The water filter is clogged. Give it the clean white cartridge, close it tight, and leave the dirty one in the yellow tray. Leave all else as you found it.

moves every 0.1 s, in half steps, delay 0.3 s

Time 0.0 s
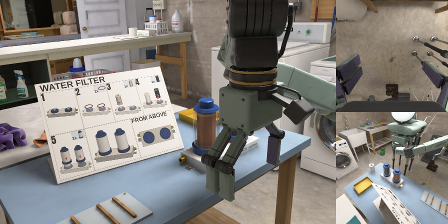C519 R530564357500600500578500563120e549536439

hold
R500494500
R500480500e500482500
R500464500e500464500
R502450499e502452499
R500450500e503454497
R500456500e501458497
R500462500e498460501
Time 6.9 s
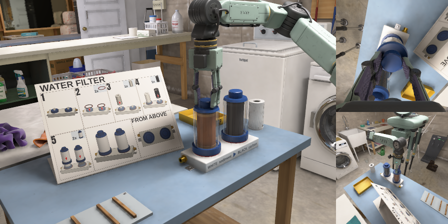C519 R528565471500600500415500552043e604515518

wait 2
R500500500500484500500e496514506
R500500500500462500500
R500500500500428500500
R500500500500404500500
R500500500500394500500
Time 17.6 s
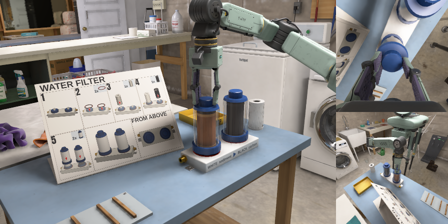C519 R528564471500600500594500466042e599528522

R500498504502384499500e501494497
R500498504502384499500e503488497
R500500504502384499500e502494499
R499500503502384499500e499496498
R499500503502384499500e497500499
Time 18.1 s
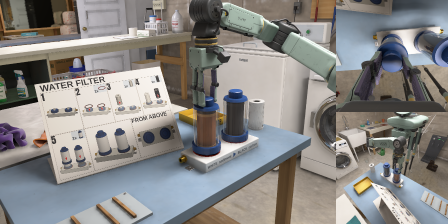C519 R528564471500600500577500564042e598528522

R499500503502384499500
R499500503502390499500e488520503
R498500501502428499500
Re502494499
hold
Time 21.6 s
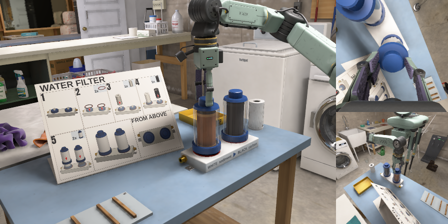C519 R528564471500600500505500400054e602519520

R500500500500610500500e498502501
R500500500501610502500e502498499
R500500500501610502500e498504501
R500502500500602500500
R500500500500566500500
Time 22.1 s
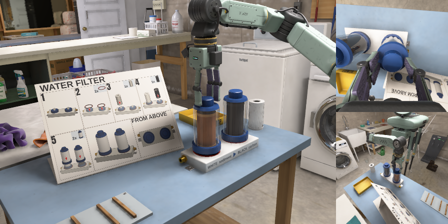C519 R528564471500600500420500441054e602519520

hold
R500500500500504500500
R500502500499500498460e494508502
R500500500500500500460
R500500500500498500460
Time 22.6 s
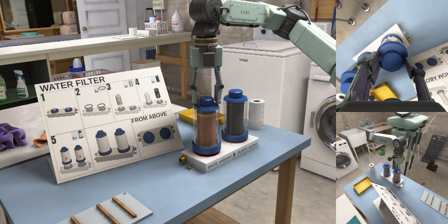C519 R528564471500600500400500495054e604516519

hold
R500500500
hold
R500500500500500500460
R500500500500500500460
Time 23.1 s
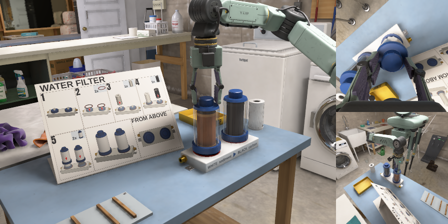C519 R528564471500600500400500495054e603518520

R500500500500500500490
R500500500500500500490
R500500500500496500490
R500500500500474500500
R500498500500446500500
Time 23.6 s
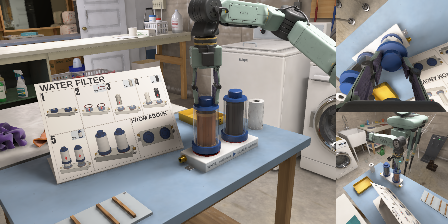C519 R528564471500600500400500494042e603517520

R500498500500418500500
R500498500500400500500
R502498499500390500500e477548512
R502498499500388500500e485530506
R503498501499390498500e494512502
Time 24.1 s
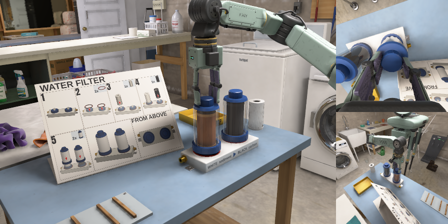C519 R528564471500600500412500453042e601521521

R503498501499388498500e502496499
R503496501499386498500e500500500
R503496503499388498500e502496499
R503496503499388498500e500500500
R502496504500388500500e502496499
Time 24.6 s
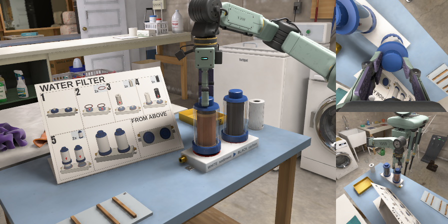C519 R528564471500600500502500400042e598527522

R502496504502390499500e500500500
R502496504502388499500e501494497
R502494506502390499500e500500500
R500494506502388499500e502494499
R500494506502388499500e499496498
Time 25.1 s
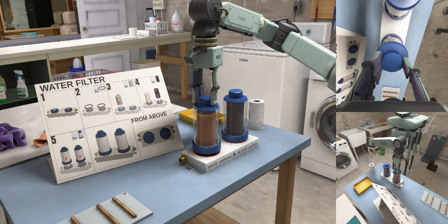C519 R528564471500600500579500439042e598528522

R500494506502388499500e501492497
R498494505502388499500e499496498
R498494505502388499500e501492497
R498494505502392499500e499496498
R498492505502390499500e501492497
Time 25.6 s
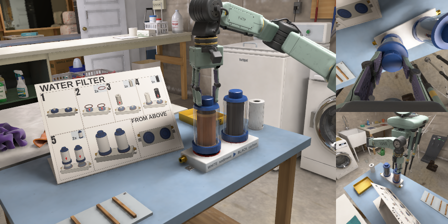C519 R529564471500600500594500535042e598528522

R497492503502390499500e497498499
R497492503501388502500e501492497
R497492503501388502500e499494498
R497490503501396502500e494508500
R498496501501434502500
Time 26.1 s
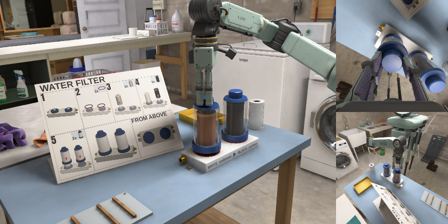C519 R528563472501600500523500597042e598528522

R498500501500472500500
hold
hold
R500474500503504501500
R500448500503508501500
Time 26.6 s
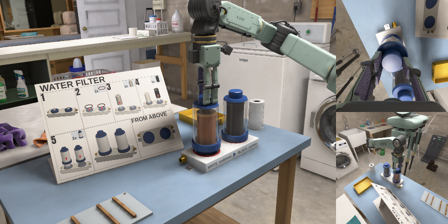C519 R528562472501600500464500593042e597529522

R501420497501512502500
R502408499500514500500
R500404500500514500500
R499406498500514500500
R498412496500514500500
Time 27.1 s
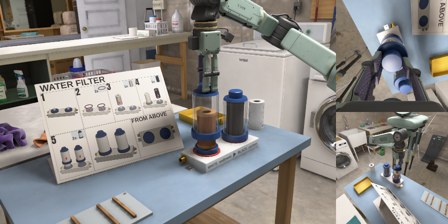C519 R528548472500600501471500596042e597522519

R494422492500514500500e498444464
R476444480501514502500e487450458
R456470467501518502500
R434502452500518500500
R421524442500520500500
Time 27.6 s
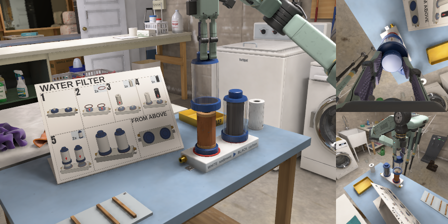C519 R527529471500600500482500598042e595511513

R417540437501520502500
R420550438501518502500
R429562445501518502500
R439572454501518502500
R451580462499518503500
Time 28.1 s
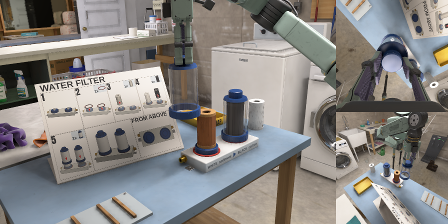C519 R509532457501600501499499600042e582507500

R460584467499516503500e471530493
R470588476499516503500e478530500
R480586482500514500500e485530506
R489584489498514501500
R493576494500512500500
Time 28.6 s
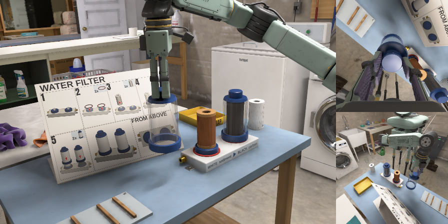C519 R496552446500600501514499599042e569514493

R497562499500508500500
R499548498500506500500
R502532499
R503524501
hold
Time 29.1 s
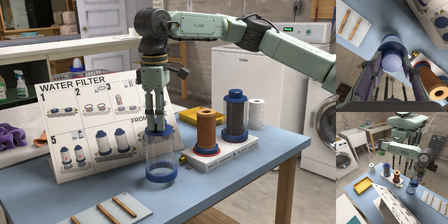C519 R493571444500600501524499597042e566522495

R501504502
hold
hold
R500500500500500500500
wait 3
R500498500
hold
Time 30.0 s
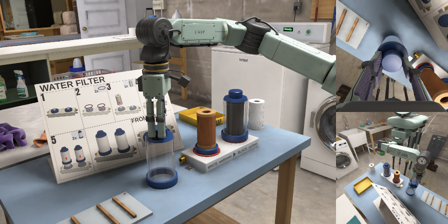C519 R493575445500600500526500597042e567524497

hold
hold
R500500500500500500523
hold
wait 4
R500496500500500500515
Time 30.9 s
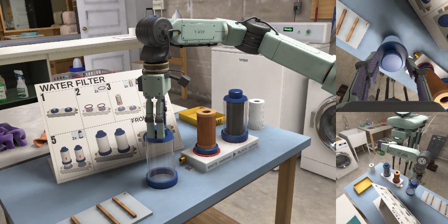C519 R493575445500600500526500597063e567524497

R500478500
R503458501
R511446506501500502500
R524448516502500506500
R549462534503500512500e549496549
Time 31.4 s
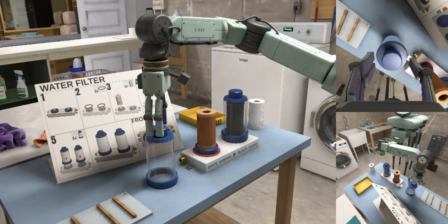C519 R493572445500600500526500597077e567523497

R570478549505500517500e573508576
R583494559507500521500
R587504559507500521500
R587514559504500520500
R583520559504500520500
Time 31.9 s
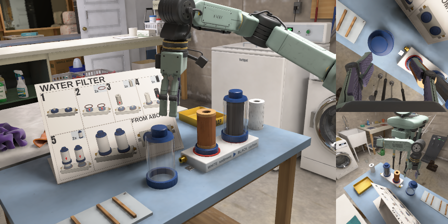C519 R507562454487599504526499597080e582520509

R575522555505500517500
R567524550504500516500
R545526535503500512500
R523532523502500506500
R498538512
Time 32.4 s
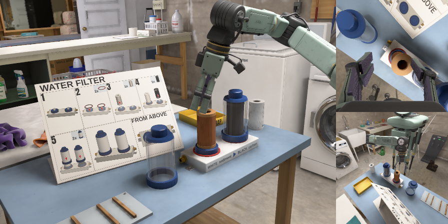C519 R526566467471595508526500597080e605523523

R488544507
R486538504500500500500
R490528502
R494522500
R494520502
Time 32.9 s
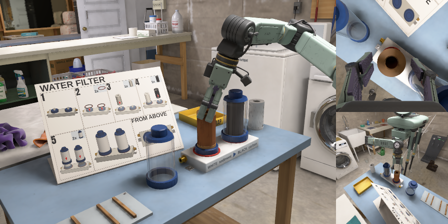C519 R528575472467594509526500597080e614529528

R496512502
hold
R500500500
R500500500500500500460
R500500500500500500460
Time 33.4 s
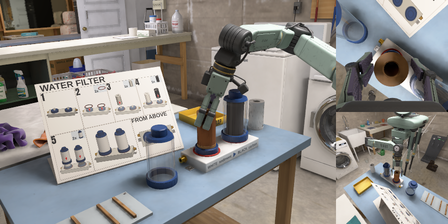C519 R527580472467594509525500597080e613531528

R500500500500500500460
R500500500500500500460
R500500500500500500460
R500500500500500500460
R500500500500500500490
R500500500500500500490
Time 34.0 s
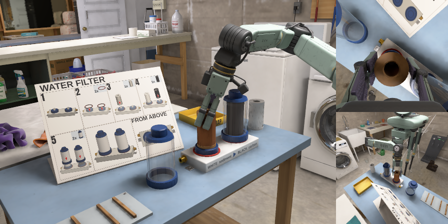C519 R527580472467594509525500597057e613531528

R500500500500500500490
hold
hold
hold
R500478500
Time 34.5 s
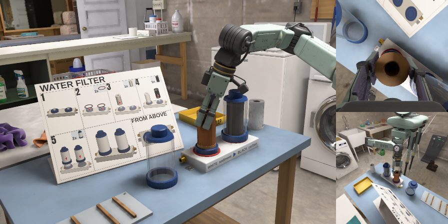C519 R527580472467594509525500597055e613531528

R502456504
R501444513500504500500
R503448527500508500500
R503458555500516500500
R507468579500522500500
R509478598500528500500
